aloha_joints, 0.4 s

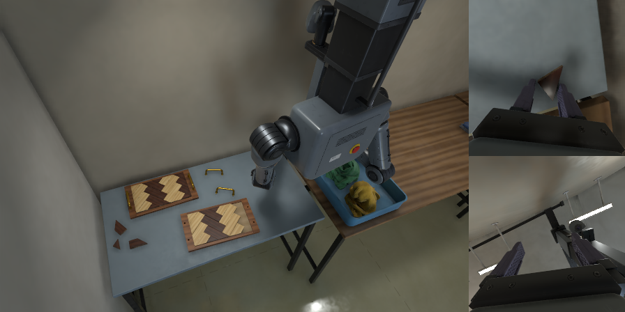R joints -35 7 0 138 -2 66 -1, 267 -229 557, 17 13 98, -8 99 -12, 94. L joints 8 -8 -46 77 -15 -89 -70, 343 -98 23, 0 0 -100, 76 -66 0, 45. Torso joints 512. Camera -490 714 1305, 56 -35 -75, -50 -87 4
[0.148, -0.145, -0.800, 1.345, -0.260, -1.549, -1.215, 0.48, -0.603, 0.129, 0.008, 2.415, -0.036, 1.156, -0.020, 1.00, 0.512]

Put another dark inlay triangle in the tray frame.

[0.150, -0.144, -0.794, 1.343, -0.267, -1.548, -1.224, 0.48, -0.603, 0.129, 0.008, 2.415, -0.036, 1.156, -0.020, 1.00, 0.512]
